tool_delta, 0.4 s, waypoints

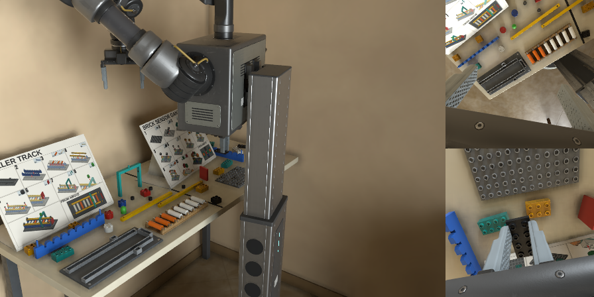R 20 743 1922, 0 100 0, -52 0 -85, 25. L -329 344 1479, 0 100 0, 99 0 13, 110. Base. Camera 855, 1 36 93, 100 -2 0

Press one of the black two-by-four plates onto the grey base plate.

R598517543500500501475 L500499500500500500500 B500500499
